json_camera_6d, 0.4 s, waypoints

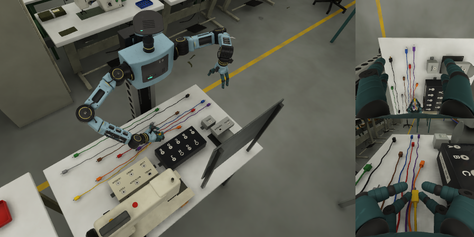R -110 89 1436, 61 -19 77, 68 63 -38, 21, tips 19 -19 109, 19 19 109, -19 14 132, -19 -13 132. L 260 -254 1427, -6 55 83, 61 68 -41, 112, tips 19 66 131, 19 -66 131, -19 -66 131, -19 66 131. Base. Camera 1306, 6 -55 -83
{"right": {"position": [-0.110, 0.089, 1.436], "rotation": [0.415, -0.752, -0.512, 0.679, 0.630, -0.377], "gripper": 0.021, "thumb": [0.019, -0.019, 0.109], "index": [0.019, 0.019, 0.109], "middle": [-0.019, 0.014, 0.132], "ring": [-0.019, -0.013, 0.132]}, "left": {"position": [0.260, -0.254, 1.427], "rotation": [0.789, -0.484, 0.379, 0.612, 0.679, -0.406], "gripper": 0.112, "thumb": [0.019, 0.066, 0.131], "index": [0.019, -0.066, 0.131], "middle": [-0.019, -0.066, 0.131], "ring": [-0.019, 0.066, 0.131]}, "base": [0.000, 0.000, 0.000]}

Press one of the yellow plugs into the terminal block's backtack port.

{"right": {"position": [-0.111, 0.067, 1.393], "rotation": [0.447, -0.819, -0.361, 0.725, 0.567, -0.390], "gripper": 0.021, "thumb": [0.019, -0.019, 0.109], "index": [0.019, 0.019, 0.109], "middle": [-0.019, -0.001, 0.125], "ring": [-0.019, 0.003, 0.125]}, "left": {"position": [0.259, -0.254, 1.427], "rotation": [0.789, -0.484, 0.379, 0.612, 0.678, -0.407], "gripper": 0.112, "thumb": [0.019, 0.066, 0.131], "index": [0.019, -0.066, 0.131], "middle": [-0.019, -0.066, 0.131], "ring": [-0.019, 0.066, 0.131]}, "base": [0.000, 0.000, 0.000]}
